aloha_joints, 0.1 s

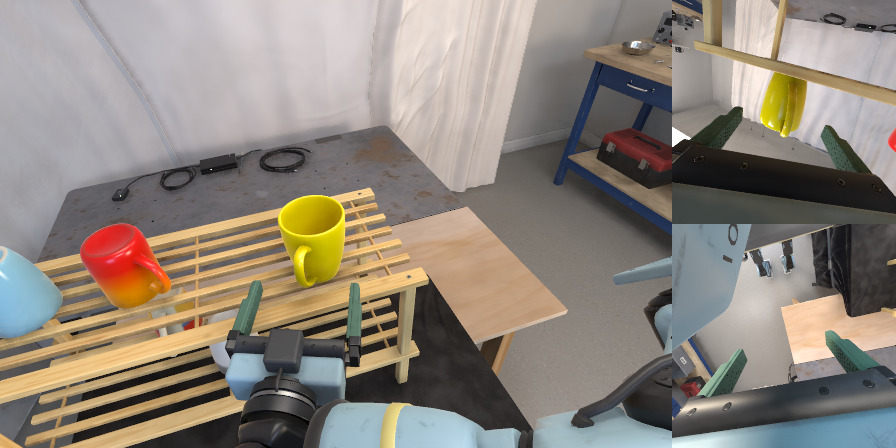R joints 156 5 -77 72 -44 115 -96, 298 13 496, 0 0 -100, 0 100 0, 110. L joints 50 135 -88 84 -129 -88 -120, 211 688 349, 92 -38 1, 38 92 0, 110. Torso joints 477. Camera -88 713 702, 75 -18 -64, -29 -95 -7
[0.881, 2.364, -1.531, 1.458, -2.258, -1.530, -2.088, 1.00, 2.717, 0.088, -1.349, 1.263, -0.765, 2.011, -1.675, 1.00, 0.477]

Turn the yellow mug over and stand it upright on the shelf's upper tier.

[0.910, 2.363, -1.584, 1.389, -2.273, -1.603, -2.058, 1.00, 2.717, 0.087, -1.349, 1.263, -0.766, 2.011, -1.675, 1.00, 0.477]
